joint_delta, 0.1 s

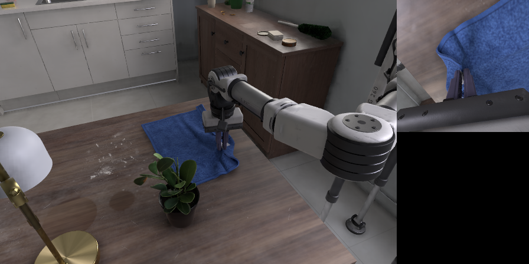R joints -28 91 94 113 90 86 17, 641 -219 795, 0 0 -100, 98 -21 0, 6. Torso joints 559. Camera 914 356 1321, -26 -76 -60, -94 35 -3

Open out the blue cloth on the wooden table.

R498505493504492505503499
